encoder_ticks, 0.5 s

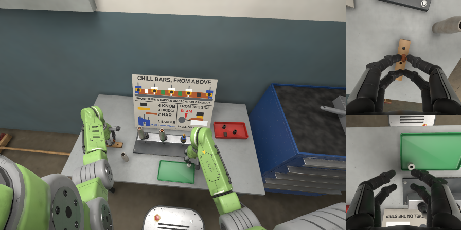R joints -20 -18 35 79 140 118 70, 401 -83 847, 0 -1 -100, -1 100 -1, 32, tips 18 -24 146, 18 24 146, -18 24 147, -18 -24 146. L joints 27 0 42 43 148 103 130, 474 398 831, 0 0 -100, -99 -16 0, 9, tips 19 13 146, 18 -12 146, -18 -6 143, -18 6 143. Torso joints 827. Base. Head 5 55. Camera 104 7 1663, 57 5 -82, 9 -100 0
1821,1841,2449,2945,3639,3390,2842,32,18,-24,146,18,24,146,-18,24,147,-18,-24,146,2356,2046,2530,2538,3732,3216,3530,9,19,13,146,18,-12,146,-18,-6,143,-18,6,143,827,0,0,2048,2104,2673

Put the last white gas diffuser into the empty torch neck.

1784,1894,2393,2899,3684,3317,2918,32,18,-23,146,18,25,146,-18,24,146,-18,-24,146,2356,2045,2531,2539,3732,3217,3529,0,19,5,142,16,0,141,-18,-1,141,-18,1,141,827,0,0,2048,2105,2673
